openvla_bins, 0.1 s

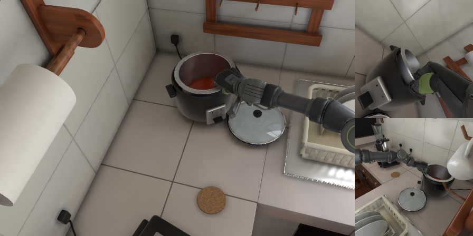R 160 -103 1165, 6 25 97, -63 -74 23, 0, tips 19 51 110, 23 69 113, 6 66 114, -12 48 56, -26 46 51. Camera 1979, -10 -59 -80

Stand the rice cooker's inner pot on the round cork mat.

128 128 128 129 128 128 0 128 128 128 128 128 128 128 128 128 128 128 128 128 128 128
